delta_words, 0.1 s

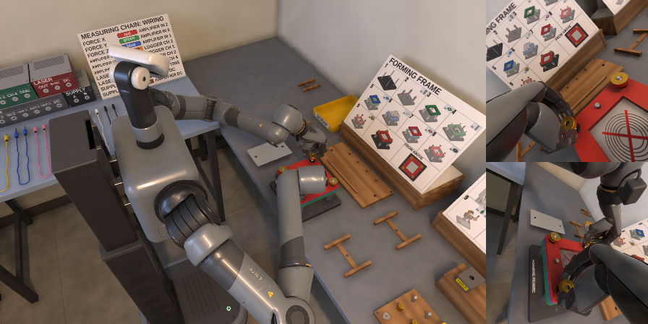R 165 891 671, 0 100 -1, 18 1 98, 20, tips 17 30 123, 25 64 124, 6 68 124, -14 62 121. L 224 889 837, 1 100 1, -96 1 -30, 20, tips 17 -30 123, 25 -66 124, 6 -66 124, -14 -61 121. Base. Camera 1014, -2 74 67, 100 3 0

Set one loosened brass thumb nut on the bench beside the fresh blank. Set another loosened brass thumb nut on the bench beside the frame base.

R right 0 close 15t501512497i499493498m500494498r500499500 L right 0 close 15t502487496i499507498m500504499r500500500 B500500500
